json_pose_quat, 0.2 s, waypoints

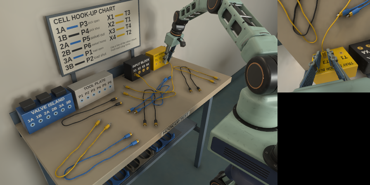R 678 -344 54, 30 2 -95, 0 100 2, 25. Base. Camera -90 613 620, 61 -56 -55, -69 -72 -4
{"arm": {"position": [0.678, -0.344, 0.054], "rotation": [0.150, 0.000, 0.989, 0.008], "gripper": 0.025}, "base": [0.000, 0.000, 0.000]}

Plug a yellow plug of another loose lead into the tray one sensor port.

{"arm": {"position": [0.676, -0.344, 0.058]}}
